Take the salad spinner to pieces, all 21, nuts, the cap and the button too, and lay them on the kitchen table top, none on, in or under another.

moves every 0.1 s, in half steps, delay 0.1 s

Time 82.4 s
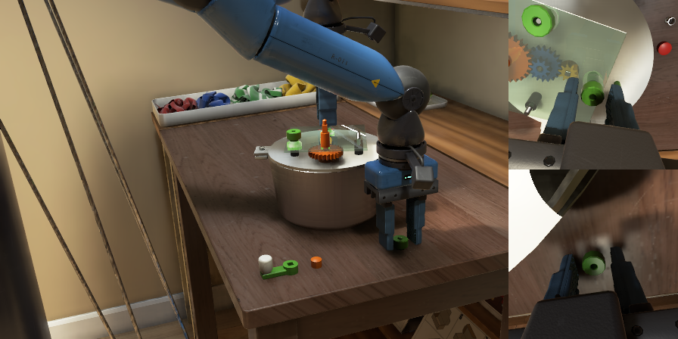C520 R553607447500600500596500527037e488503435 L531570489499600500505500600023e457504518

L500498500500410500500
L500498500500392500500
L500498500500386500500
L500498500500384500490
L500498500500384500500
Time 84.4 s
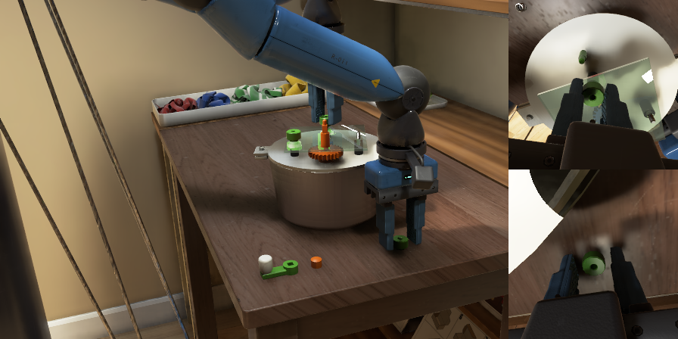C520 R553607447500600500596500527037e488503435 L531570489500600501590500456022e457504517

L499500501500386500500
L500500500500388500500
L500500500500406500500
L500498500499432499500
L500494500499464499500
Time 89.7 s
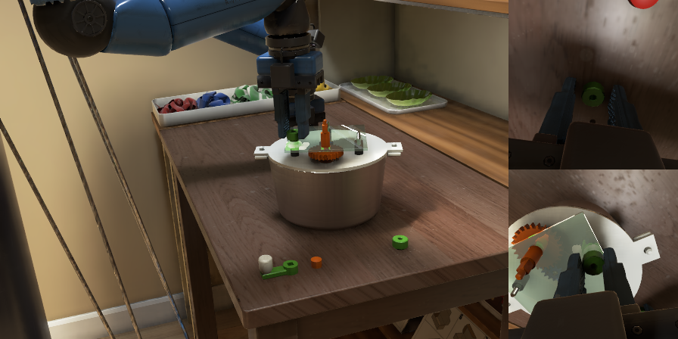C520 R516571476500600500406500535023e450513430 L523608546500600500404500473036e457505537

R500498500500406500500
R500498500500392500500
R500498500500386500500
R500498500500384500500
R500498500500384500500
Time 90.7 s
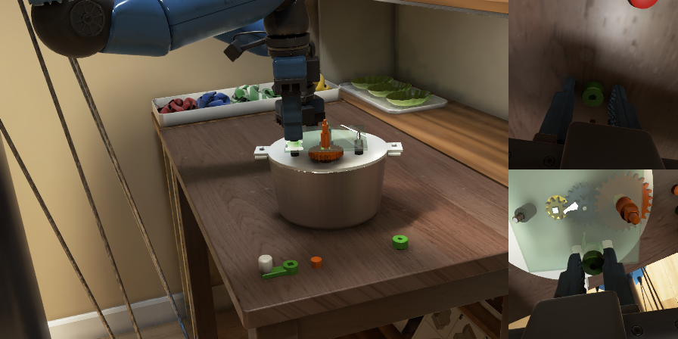C520 R516571476500600501517500402023e450513430 L523608546500600500404500473036e457505537

R501498501500384500500
R500498500500384500500
R500498500500384500500
R500498500499384499500
R500498500499384499500
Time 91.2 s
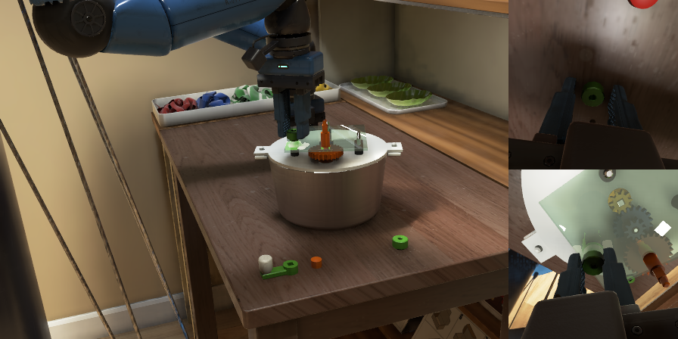C520 R516571476500600500596501473023e450513430 L523608546500600500404500473036e457505537

R500498500500386500500
R500498500500386500500
R500498500500384500500
R499498501500384500500
R499498501500384500500
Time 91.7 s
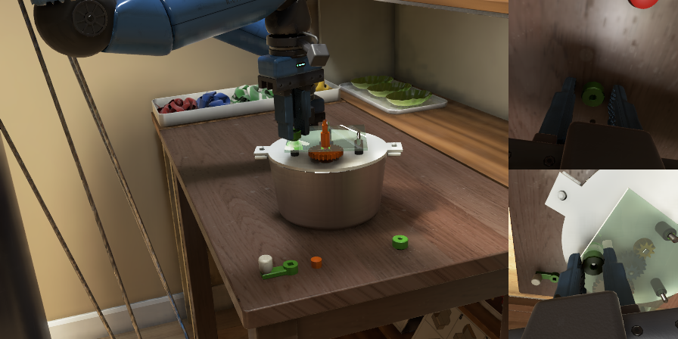C520 R516571476499600500567500574023e451513430 L523608546500600500404500473036e457505537

R500500500500384500500
R500500500500388500514
R499498499500406500509
R499498499500432500500
R500498500500464500500
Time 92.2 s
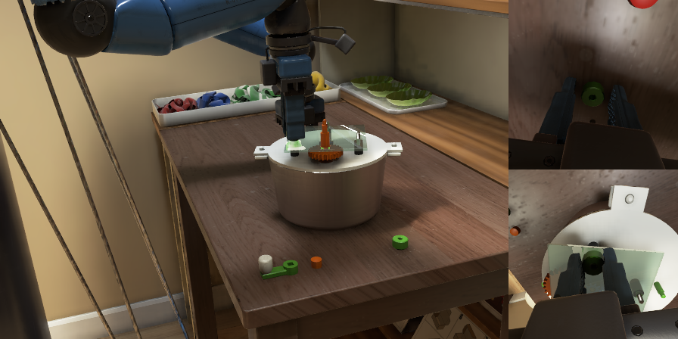C520 R516571476500600500474500596032e450513430 L523608546500600500404500473036e457505537

R500500500500488500500
hold
hold
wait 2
R500500500500534500500
R500500500500570500500
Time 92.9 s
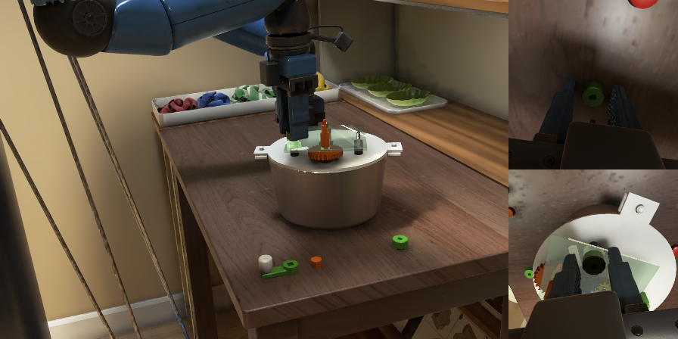C520 R516571476500600500468500595032e450513430 L523608546500600500404500473036e457505537

R500498500500592500500
R500498500500608500500
R500500500500614500500
R500500500500616500500
R500500500500616500500
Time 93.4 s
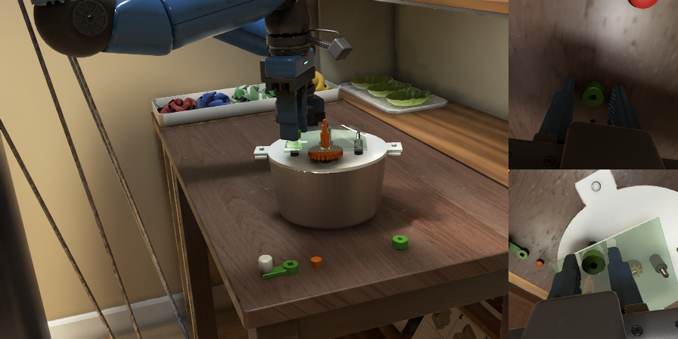C520 R516571476500600500560500580032e451513430 L523608546500600500404500473036e457505537

R500500500500616500500
R497500500500616500500
R497498500500616500500
R500498500500616500500
R500500500500616500500
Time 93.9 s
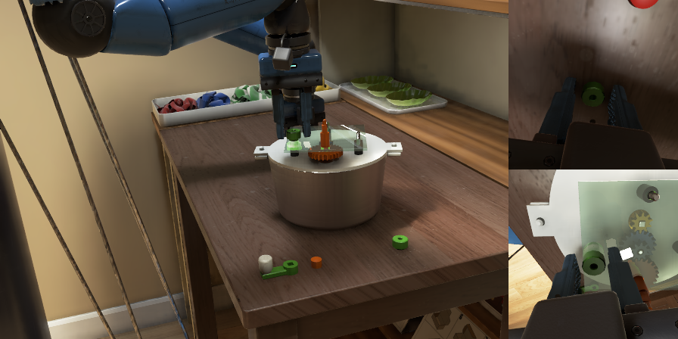C520 R516570476500600500598500481032e450513430 L523608546500600500404500473036e457505537

R500500500500616500500
R500500500500616500500
R500500500500616500500
R500500500500614500500
R500498500500614500500
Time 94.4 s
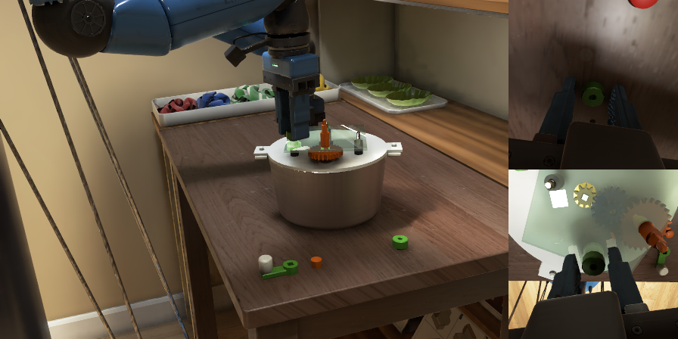C520 R516571476500600500525500403032e450513430 L523608546500600500404500473036e457505537

R500498500500616500500
R500500500500616500500
R500500500500616500500
R500500500500616500500
R500500500500616500500
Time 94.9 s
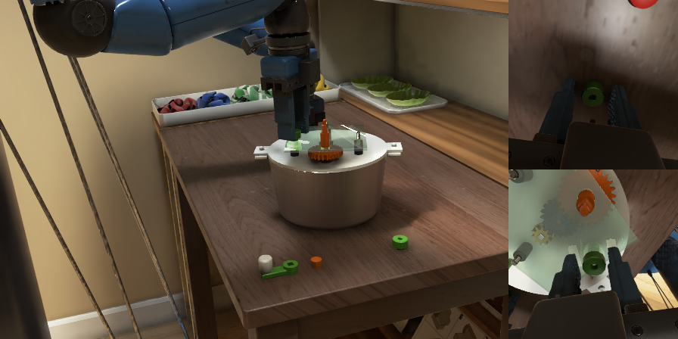C520 R516571476500600500424500435032e451513430 L523608546500600500404500473036e457505537

R500498500501616499500
R500498500501612499484
R499500499500594500500
R499500499500562500500
R500500500500502500500
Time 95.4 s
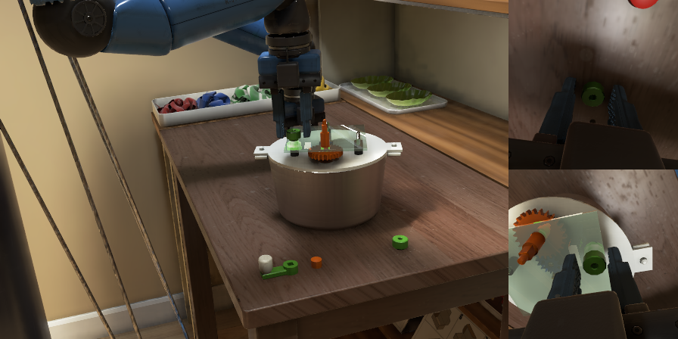C520 R516571476500600500404500528032e450513430 L523608546500600500404500473036e457505537

R500500500500446500500
R500498500500410500500
R500498500500392500500
R500498500500386500500
R500498500500384500490
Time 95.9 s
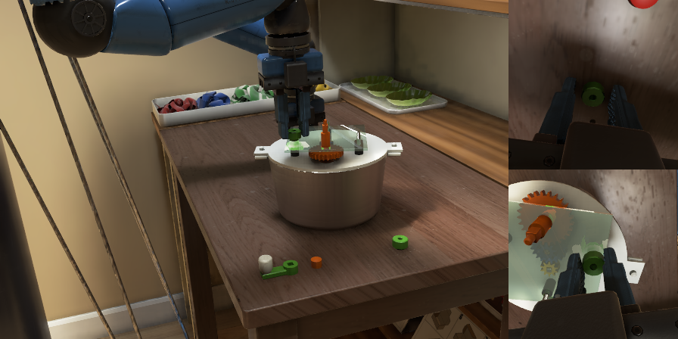C520 R516571476500600500408500461023e450513430 L523608546500600500404500473036e457505537

R500498500500384500500
R500498500500384500500
R499498501500386500500
R499498501500386500500
R500498500500384500500
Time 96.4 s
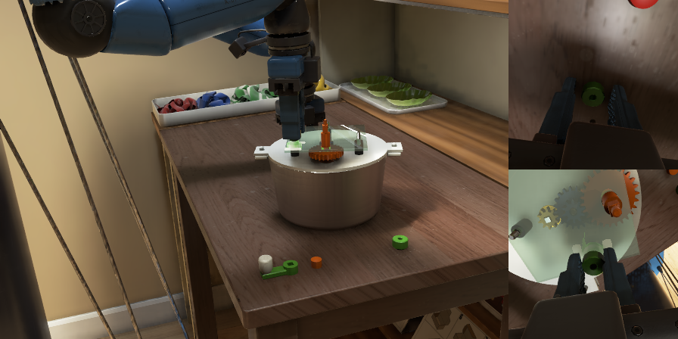C520 R516571476500600500495500400023e450513430 L523608546500600500404500473036e457505537

R500498500500384500500
R500498500500384500500
R500498500500384500500
R500498500500384500500
R500498500500384500500
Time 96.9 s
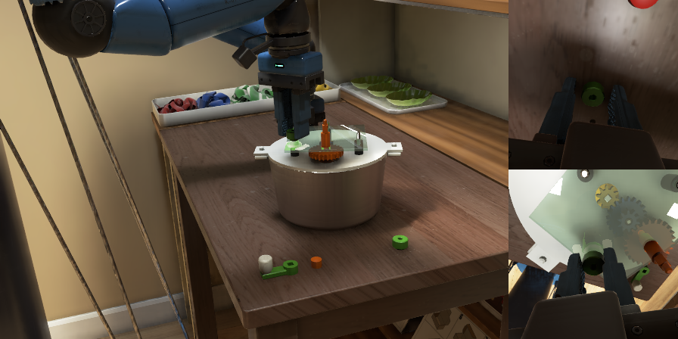C520 R516570476500600500588500452023e450513430 L523608546500600500404500473036e457505537

R500500500500384500500
R500500500500384500500
R500498500500384500500
R500498500500384500500
R500498500500384500500
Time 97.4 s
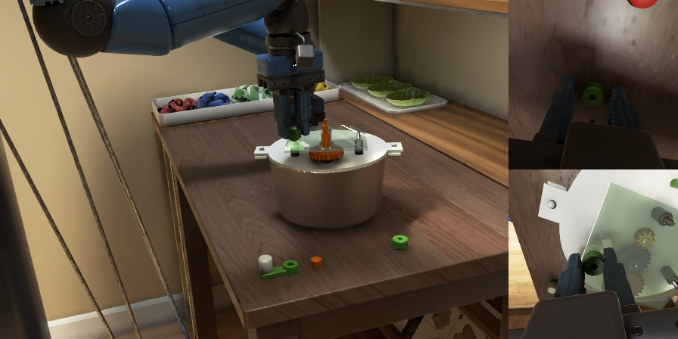C520 R516570476500600500581500558023e450513430 L523608546500600500404500473036e457505537

R500500500500384500500
R500500500500384500500
R500498500500388500515
R500498500500408500509
R500500500500432500500
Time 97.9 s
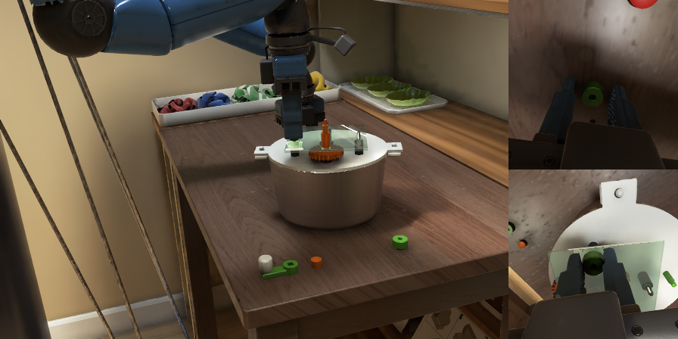C520 R516570476500600500487500599023e450513430 L523608546500600500404500473036e457505537

R500500500500462500500
hold
hold
hold
hold
R500498500500534500500
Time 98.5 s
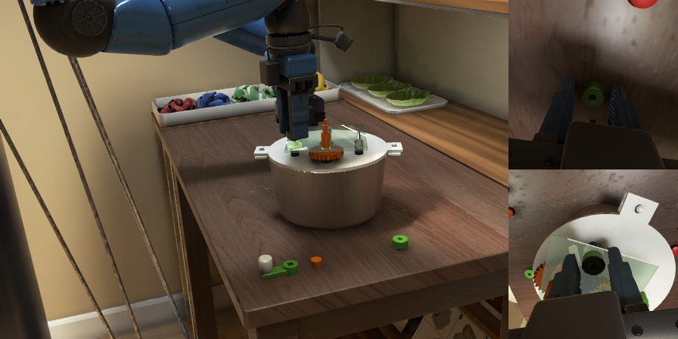C520 R516570476500600500464500593032e450513430 L523608546500600500404500473036e457505537

R500498500500570500500
R500500500500594500500
R500500500500608500500
R500500500500614500500
R500500500500616500500
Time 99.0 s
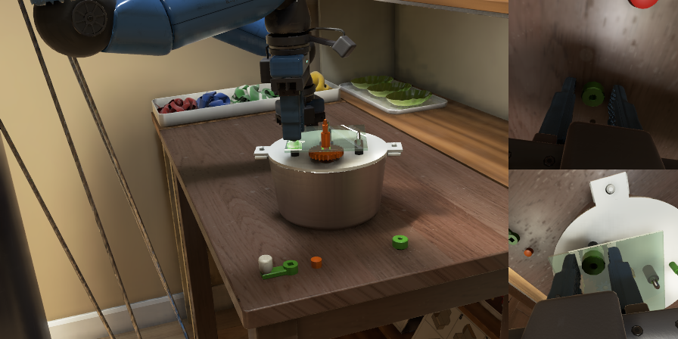C520 R516570476500600500541500591032e450513430 L523608546500600500404500473036e457505537

R499500501500616500500
R499500501500616500500
R499498499500616500500
R499498499500616500500
R500500500500614500500
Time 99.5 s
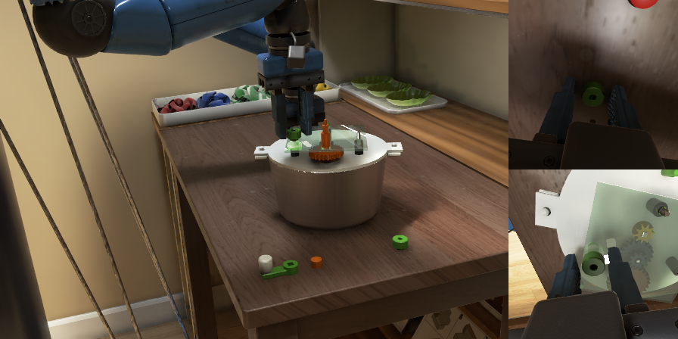C520 R516570476500600500600500503032e450513430 L523608546500600500404500473036e457505537

R500500500500616500500
R500500500500616500500
R500500500500616500500
R500498500500616500500
R500498500500616500500
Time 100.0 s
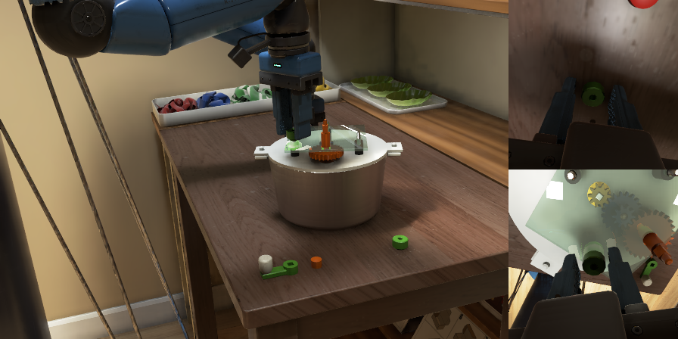C520 R516570476500600500546500411032e450513430 L523608546500600500404500473036e457505537

R500500500500616500500
R500500500500616500500
R500500500500616500500
R500500500500616500500
R500498500501616499500
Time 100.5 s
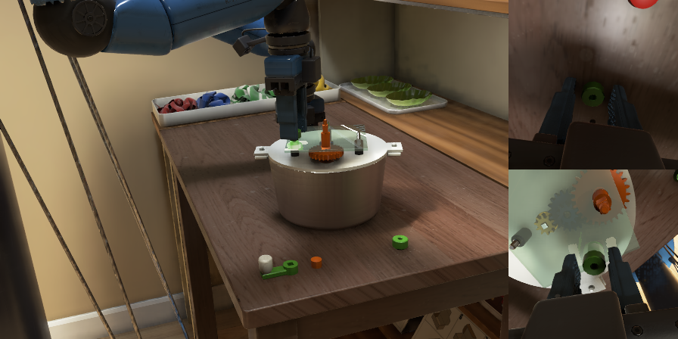C520 R516570476500600500440500420032e451513430 L523608546500600500404500473036e457505537

R500498500501616499500
R499500499500614500500
R500500500500612500484
R500500500500592500500
R500500500500562500500
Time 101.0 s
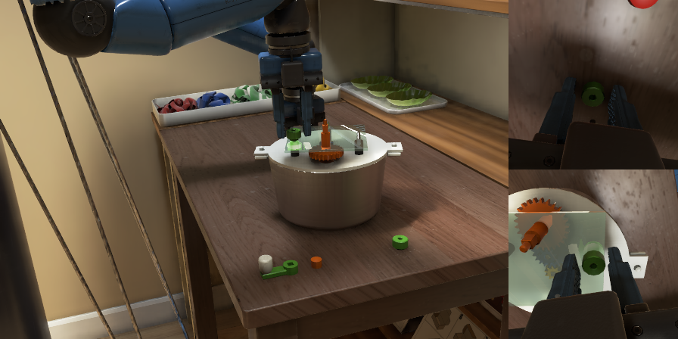C520 R516570476500600500401500515032e451513430 L523608546500600500404500473036e457505537

R500500500500504500500
R500498500500446500500
R500498500500410500500
R500498500500392500500
R500498500500384500500
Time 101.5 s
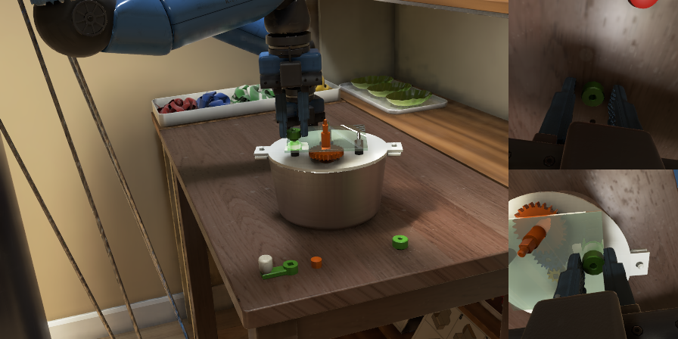C520 R516570476500600500402500483023e450513430 L523608546500600500404500473036e457505537

R500498500500384500490
R500498500500384500500
R500498500500384500500
R500498500500384500500
R500498500500384500500
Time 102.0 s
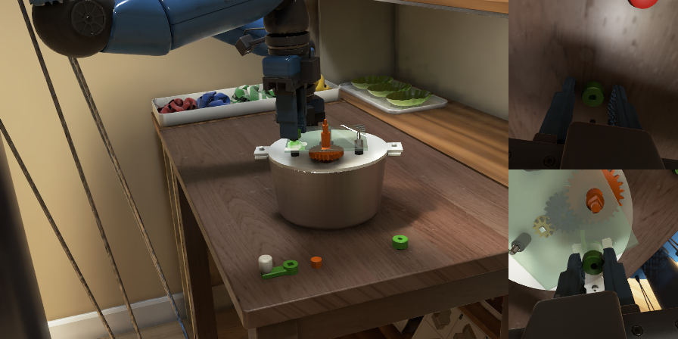C520 R516570476500600500473500404023e450513430 L523608546500600500404500473036e457505537

R501498501500384500500
R501498501500384500500
R500498500500384500500
R500500500500384500500
R500500500500384500500
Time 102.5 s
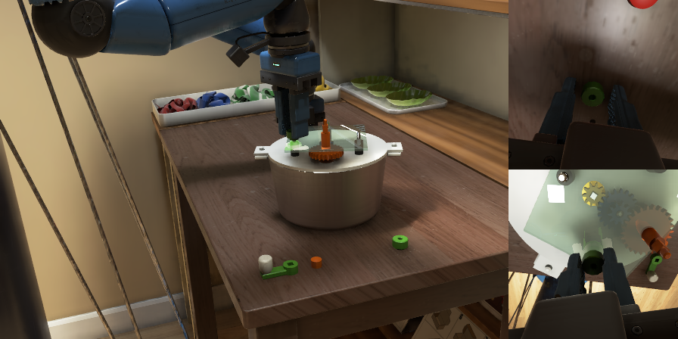C520 R516570476500600500575500434023e450513430 L523608546500600500404500473036e457505537

R500498500499384501500
R500498500499384501500
R500500500500384500500
R500500500500384500500
R500498500500384500500
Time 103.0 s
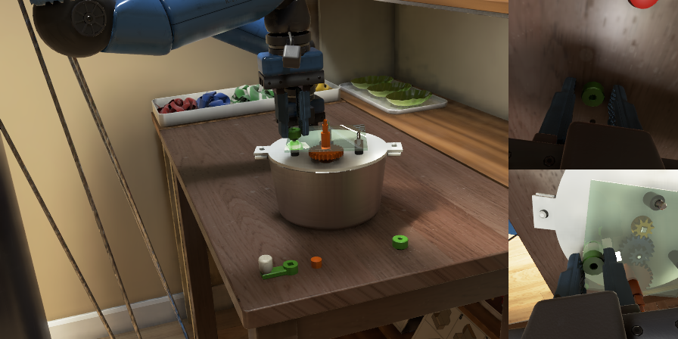C520 R516570476500600500592500539023e450513430 L523608546500600500404500473036e457505537

R500498500500386500500
R500498500500384500500
R499498501500384500500
R499498501500388500515
R500498500500406500509
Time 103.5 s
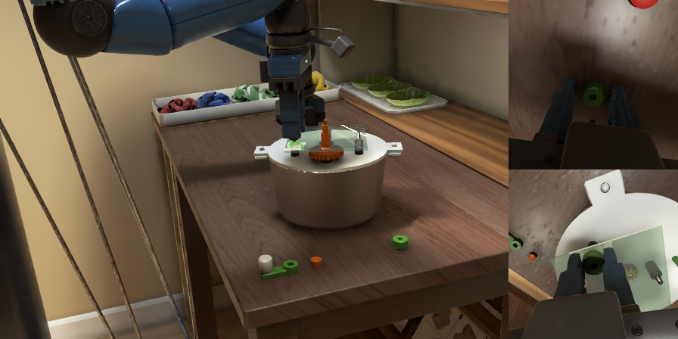C520 R516570476500600500506500600023e450513430 L523608546500600500404500473036e457505537

R500498500500432500500
R500498500500464500500
hold
R499500499
R499500499500500500500
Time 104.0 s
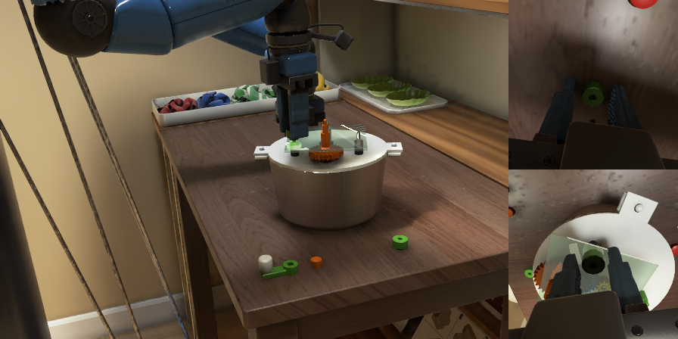C520 R516570476500600500464500593032e450513430 L523608546500600500404500473036e457505537

hold
R500500500
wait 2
R500500500500534500500
R500500500500570500500
R500498500500592500500
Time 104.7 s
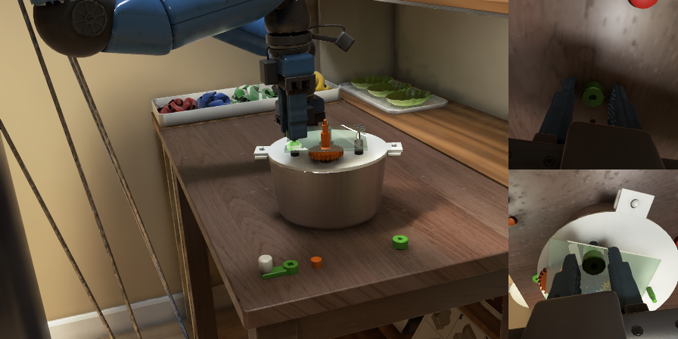C520 R516570476500600500490500599032e450513430 L523608546500600500404500473036e457505537

R500498500500608500500
R500500500500614500500
R499500499500616500500
R499500499500616500500
R500500500500616500500
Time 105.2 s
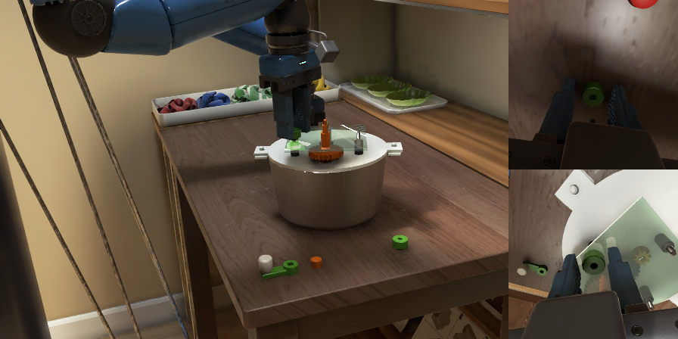C520 R516570476500600500583500556032e450513430 L523608546500600500404500473036e457505537

R499500501500616500500
R499498501500616500500
R500498500500616500500
R500500500500614500500
R500500500500616500500
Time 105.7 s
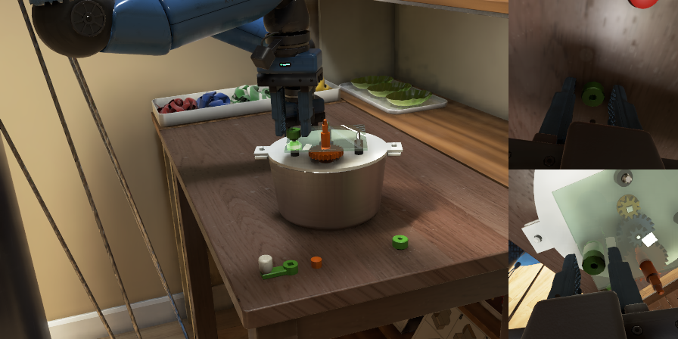C520 R516570476500600500586500449032e450513430 L523608546500600500404500473036e457505537

R500500500500616500500
R500500500500616500500
R500500500500616500500
R500498500500616500500
R500498500500616500500
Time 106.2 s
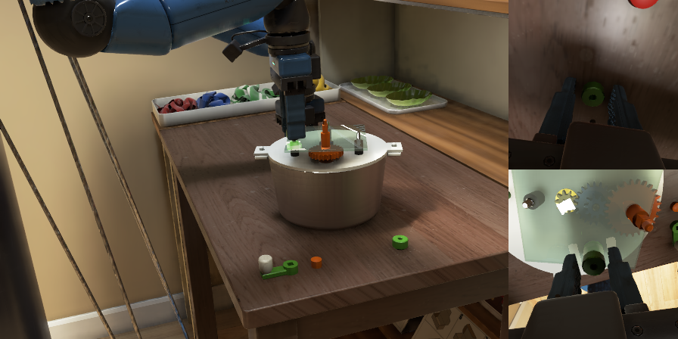C520 R516570476500600500492500400032e450513430 L523608546500600500404500473036e457505537

R500500500500616500500
R500500500501616499500
R500500500501614499500
R499500499500614500500
R499498499500616500500
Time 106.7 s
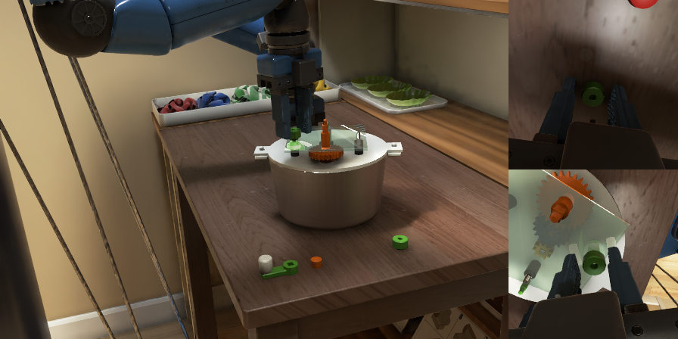C520 R516570476500600500407500463032e450513430 L523608546500600500404500473036e457505537

R500498500500612500484
R500500500500592500500
R500500500500564500500
R500500500500504500500
R500500500500446500500
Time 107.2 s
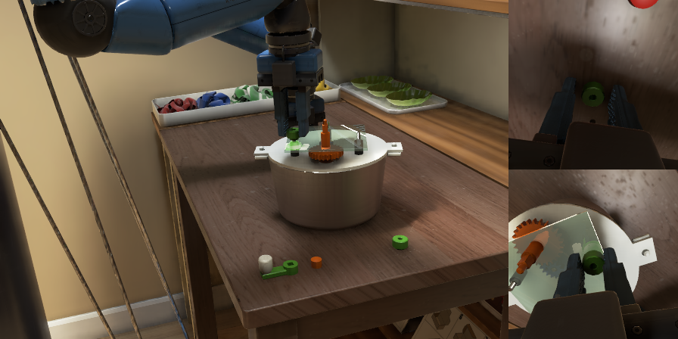C520 R516570476500600500404500527023e450513430 L523608546500600500404500473036e457505537

R500500500500408500500
R500500500500390500500
R500500500500386500490
R500500500500384500500
R500500500500384500500
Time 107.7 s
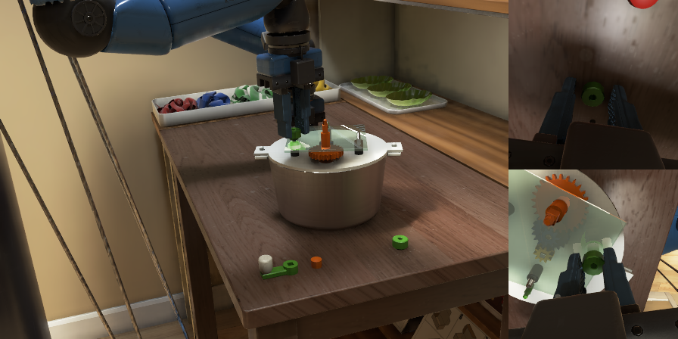C520 R516570476500600500426500433023e450513430 L523608546500600500404500473036e457505537

R500500500500384500500
R500500500500384500500
R500500500500384500500
R500500500500386500500
R500500500499384501500
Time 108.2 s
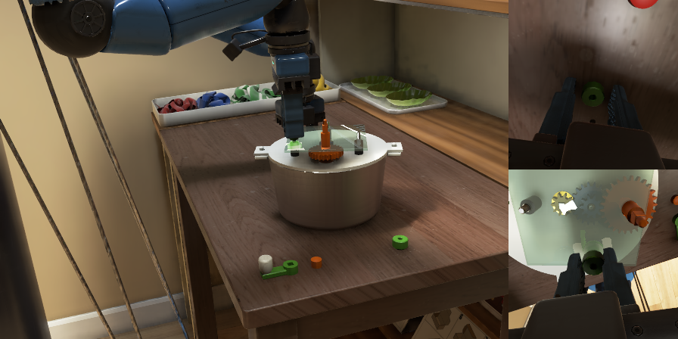C520 R516570476500600500528500404023e450513430 L523608546500600500404500473036e457505537

R500500500499384501500
R500500500500384500500
R500500500500384500500
R500500500500384500500
R500500500500384500500
